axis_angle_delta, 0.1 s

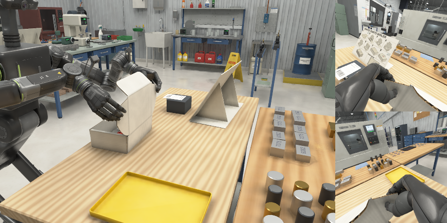R 587 -148 199, 62 41 -67, 58 -81 4, 13, tips 14 28 124, 21 54 126, 4 59 125, -13 63 122, -27 56 109. L 608 167 198, 53 -55 -65, -74 -67 -3, 15, tips 15 -31 124, 21 -61 125, 4 -62 125, -12 -69 122, -27 -60 109. Base. Camera 984 -952 538, -25 90 -36, 96 27 1

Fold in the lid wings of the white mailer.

right position: -0.4 0.4 -0.1; rotation: -0.19 0.17 -0.97 5.9; gripper: 0.9; thumb: 0.1 0.0 0.0; index: 0.0 -0.4 0.0; middle: 0.0 -0.5 0.0; ring: 0.0 -0.3 -0.1; little: 0.0 -0.3 0.0
left position: -0.5 -0.3 0.0; rotation: 0.13 0.15 0.98 5.3; gripper: 1.3; thumb: 0.0 0.1 0.0; index: 0.0 0.4 0.0; middle: 0.0 0.4 0.0; ring: 0.0 0.1 0.0; little: 0.0 0.5 0.0
base: 0.0 0.0 0.0
